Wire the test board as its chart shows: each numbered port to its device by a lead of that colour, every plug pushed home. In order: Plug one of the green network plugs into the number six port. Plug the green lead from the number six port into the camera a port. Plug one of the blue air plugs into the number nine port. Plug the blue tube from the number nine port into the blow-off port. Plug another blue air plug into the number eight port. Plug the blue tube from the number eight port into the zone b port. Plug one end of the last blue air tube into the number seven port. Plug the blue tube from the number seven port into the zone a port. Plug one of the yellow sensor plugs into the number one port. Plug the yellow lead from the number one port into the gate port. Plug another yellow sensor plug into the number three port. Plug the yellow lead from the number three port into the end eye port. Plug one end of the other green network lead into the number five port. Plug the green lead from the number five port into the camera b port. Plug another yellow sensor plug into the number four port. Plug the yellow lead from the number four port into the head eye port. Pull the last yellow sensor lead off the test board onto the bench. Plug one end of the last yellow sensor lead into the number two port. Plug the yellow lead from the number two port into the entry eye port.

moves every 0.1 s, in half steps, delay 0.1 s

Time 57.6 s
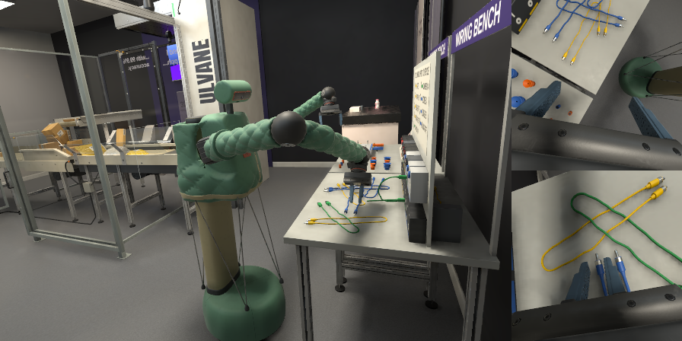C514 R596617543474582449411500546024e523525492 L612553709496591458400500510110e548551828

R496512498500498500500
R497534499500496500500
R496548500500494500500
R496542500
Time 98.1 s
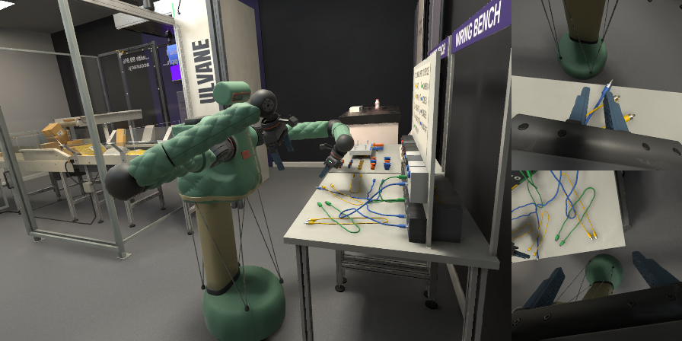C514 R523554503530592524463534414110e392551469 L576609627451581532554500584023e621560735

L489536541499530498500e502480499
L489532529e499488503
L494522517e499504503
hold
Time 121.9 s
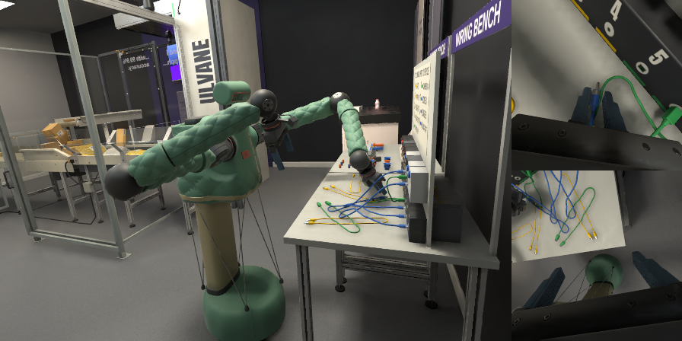C514 R523554503530592524463534414110e392551469 L639624579555582516527500404020e616517681

L496510509
L495510515
L495508519
L495508519
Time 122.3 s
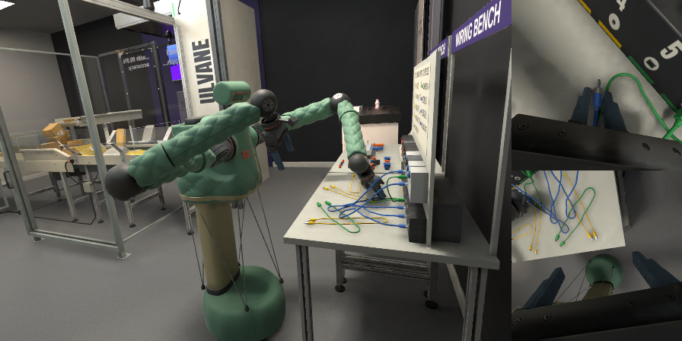C514 R523554503530592524463535414110e392551469 L639627580555582516527500404020e617517681

L496506514
L498504508
hold
hold
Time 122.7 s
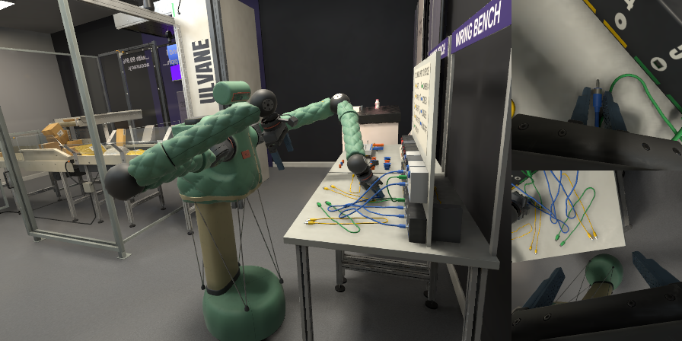C514 R523554503530592524463534414110e392551469 L638627582555582515527500404020e617518683

L499504505500500500479
hold
hold
hold
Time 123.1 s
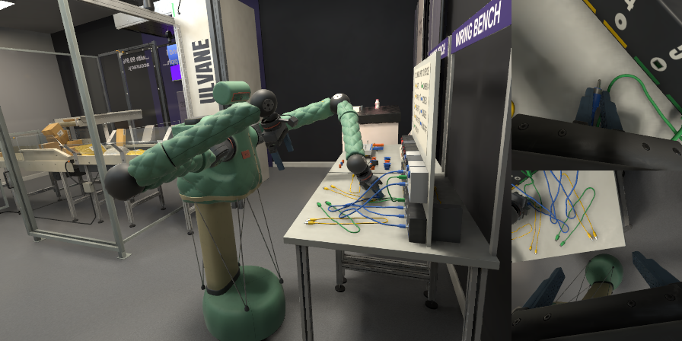C514 R523554503530592524463534414110e392551469 L638627582556582515527499404012e617518683

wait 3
L498498504
L495480503
L491454501500500500500e494478497
L484418496e488460500
L477394492e483448503
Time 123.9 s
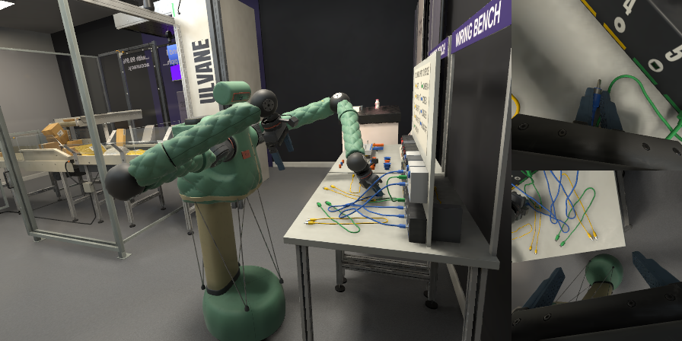C514 R523554503530592524463534414110e392551469 L638624582556582515527499404012e616515684

L476380486e480446498
L477376476500500500500e477444492
L476382458500502500500e475452473
L474390439500508500500e473458458
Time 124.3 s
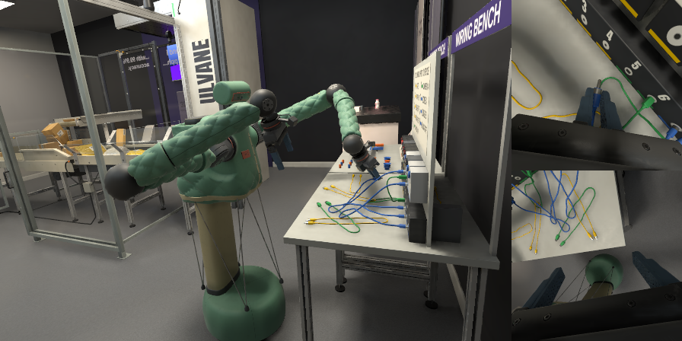C514 R523554503530592524463534414110e392551469 L633601579556582514527499404012e612502686

L468412412501524497500e474472443
L463434395500542496500e478484437
L458460383500552496500e484502431
L459470376500556496500e486510427
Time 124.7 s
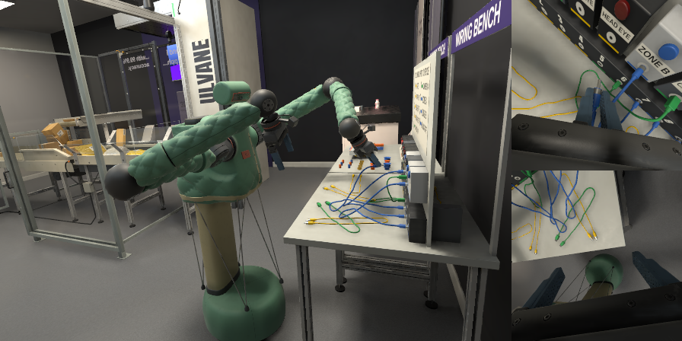C514 R523554502530592524463534414110e392551469 L627583562559581506511499401012e607494677

L458488374500554496500e487522425
L454494372500554496500e486530420
L453502375498542497500e482536409
L453506375498528497500e475540397
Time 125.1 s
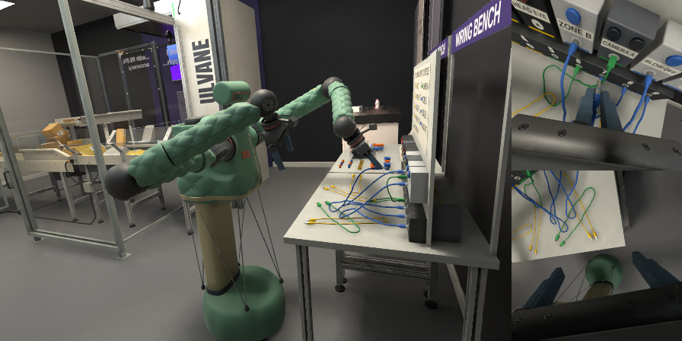C514 R523554503530592524463534414110e392550469 L617579532558579482469501405012e602497660

L459512376497514499500e466546384
L465518379e458552379
L485522389e458558386
L500526403e463564399
